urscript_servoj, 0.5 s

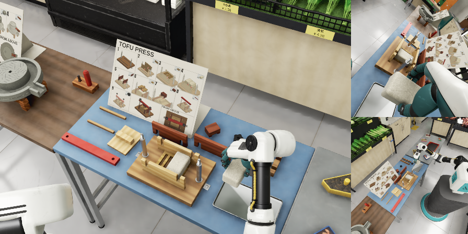R joints 33 41 98 77 -104 -45, 482 -343 194, 0 -1 -100, 40 91 0, 51, tips 15 13 124, 24 79 125, 6 79 125, -10 41 57, -22 41 52. Torso joints 357. Base. Camera -185 -304 1228, 63 14 -76, 17 -98 -4
servoj([0.5724, 0.7219, 1.7122, 1.3432, -1.8100, -0.7915])
rq_move(118)
set_thumb([0.015, 0.013, 0.124])
set_index([0.024, 0.079, 0.125])
set_middle([0.006, 0.079, 0.125])
set_ring([-0.010, 0.041, 0.057])
set_little([-0.022, 0.041, 0.052])
set_torso([0.357])
set_base([0.000, 0.000, 0.0000])

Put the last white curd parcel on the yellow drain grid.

servoj([0.6382, 0.5752, 1.7828, 1.2191, -1.8872, -0.6467])
rq_move(158)
set_thumb([0.017, 0.037, 0.120])
set_index([0.023, 0.067, 0.124])
set_middle([0.006, 0.067, 0.122])
set_ring([-0.010, 0.042, 0.056])
set_little([-0.022, 0.042, 0.051])
set_base([0.000, 0.000, -0.0001])
